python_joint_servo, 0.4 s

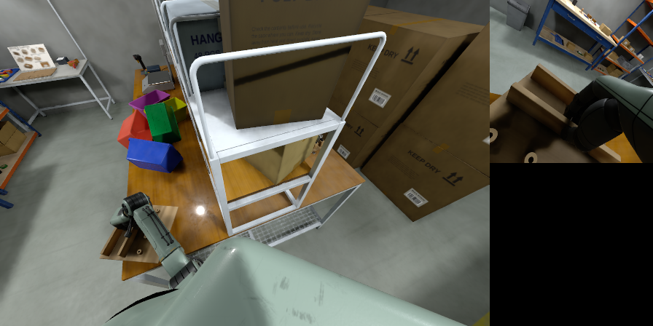R joints 24 19 87 22 -76 -40, 662 -180 108, 2 -1 -100, 96 28 1, 5, tips 20 43 148, 31 67 149, 10 67 149, -13 52 68. Torso joints 821. Base. Head -69 49. Camera 59 -109 911, 24 -60 -76, -93 -36 -1
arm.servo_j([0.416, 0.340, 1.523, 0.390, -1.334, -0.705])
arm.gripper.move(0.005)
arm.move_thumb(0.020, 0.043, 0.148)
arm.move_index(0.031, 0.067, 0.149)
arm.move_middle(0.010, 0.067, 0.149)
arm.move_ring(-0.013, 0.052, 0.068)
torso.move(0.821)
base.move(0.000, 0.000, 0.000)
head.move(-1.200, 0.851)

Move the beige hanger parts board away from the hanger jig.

arm.servo_j([0.499, 0.433, 1.368, 0.520, -1.412, -1.007])
arm.gripper.move(0.000)
arm.move_thumb(0.026, 0.077, 0.133)
arm.move_index(0.027, 0.049, 0.142)
arm.move_middle(0.007, 0.053, 0.142)
